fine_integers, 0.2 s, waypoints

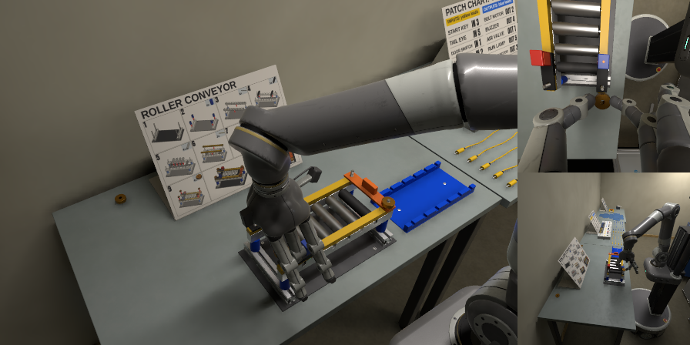R 387 232 984, -3 -13 -99, -100 -3 3, 24, tips 0 -27 176, 30 103 173, 0 20 178, -30 99 175. Base. Camera -20 523 1635, 64 -38 -67, -52 -85 -1
38689,23182,98382,21715,-21044,1064,2368,0,-2681,17552,3034,10336,17319,0,2017,17778,-3034,9878,17521,0,0,0

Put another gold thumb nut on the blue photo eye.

38694,23195,98171,21808,-20950,1072,893,0,-1753,17275,3034,10884,17017,0,661,17314,-3034,9863,17530,-8,0,3
